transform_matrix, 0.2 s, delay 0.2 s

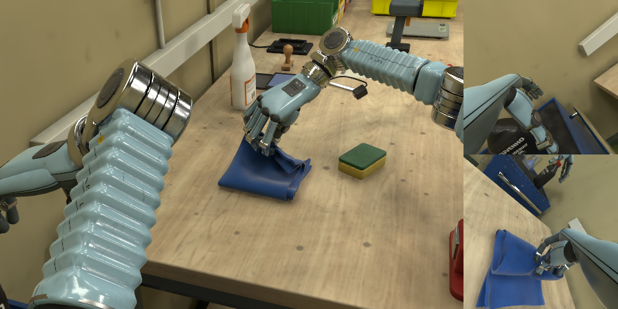R 499 -548 70, 21 -14 -97, 57 82 0, 0, tips 15 79 124, 26 92 127, 6 94 127, -11 91 123, -27 93 106. L 619 -16 228, 0 0 -100, -100 0 0, 108, tips 16 -23 126, 25 -155 127, 6 -155 127, -11 -156 122, -28 -156 103. Camera 234 366 605, 31 -81 -50, -94 -34 -4
right matrix: -0.796 0.567 0.211 0.499 0.548 0.824 -0.144 -0.548 -0.255 0.001 -0.967 0.070; gripper: 0.000; thumb: 0.015 0.079 0.124; index: 0.026 0.092 0.127; middle: 0.006 0.094 0.127; ring: -0.011 0.091 0.123; little: -0.027 0.093 0.106
left matrix: 0.001 -1.000 -0.001 0.619 -1.000 -0.001 0.000 -0.016 0.000 0.001 -1.000 0.228; gripper: 0.108; thumb: 0.016 -0.023 0.126; index: 0.025 -0.155 0.127; middle: 0.006 -0.155 0.127; ring: -0.011 -0.156 0.122; little: -0.028 -0.156 0.103

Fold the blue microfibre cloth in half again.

right matrix: -0.797 0.567 0.211 0.498 0.548 0.824 -0.144 -0.570 -0.255 0.001 -0.967 0.041; thumb: 0.018 0.093 0.120; index: 0.023 0.084 0.124; middle: 0.006 0.090 0.125; little: -0.028 0.094 0.106
left matrix: 0.001 -1.000 0.000 0.619 -1.000 -0.001 0.000 -0.016 0.000 0.000 -1.000 0.228
